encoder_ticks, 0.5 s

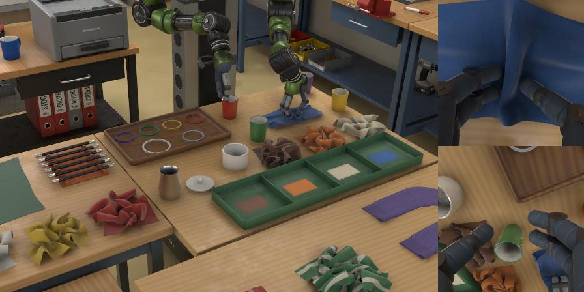R joints -14 -31 133 -27 -60 -139, 360 -201 162, 17 0 -99, -92 35 -16, 36, tips 0 -27 145, 12 26 147, -12 26 146. L joints -35 -6 92 -35 -107 -62, 361 101 17, 0 1 -100, 4 100 1, 19, tips 0 18 145, 12 -18 146, -12 -18 146. Torso joints 736. Base. Camera 1860 -1159 1003, -73 46 -50, 52 85 1
1886,1695,3560,1739,1365,461,36,0,-27,145,12,26,147,-12,26,146,1655,1981,3094,1650,830,1344,19,0,18,145,12,-18,146,-12,-18,146,736,0,0,2048

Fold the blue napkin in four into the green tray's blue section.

1886,1696,3560,1739,1364,461,36,0,-27,145,12,26,147,-12,26,146,1655,1981,3088,1652,835,1347,6,0,11,146,12,-11,147,-12,-12,147,736,0,0,2048
